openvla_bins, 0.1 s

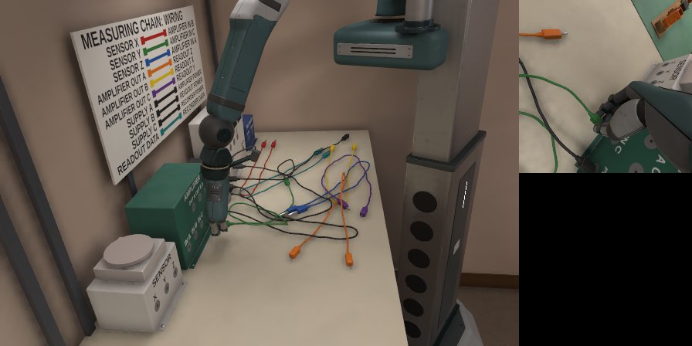R -91 119 949, -1 54 84, -12 83 -54, 8, tips 15 35 125, 24 58 126, 7 59 125. Base. Camera 567, -9 -89 -44

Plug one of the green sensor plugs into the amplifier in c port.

126 128 128 128 128 128 0 128 128 128 128 128 128 128 128 128 128 128 128
